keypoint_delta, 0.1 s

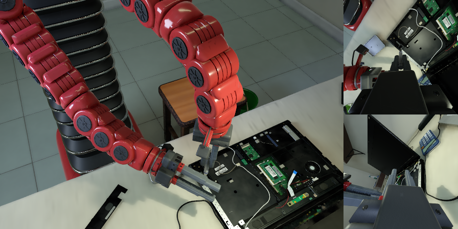R 92 652 326, 88 16 -44, -31 91 -29, 24. L 85 639 402, -1 100 -1, 97 0 -25, 10. Camera 763, -1 75 66, 100 1 0

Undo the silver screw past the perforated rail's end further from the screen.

R500500500500500500500500500 L500499498484499493518499510
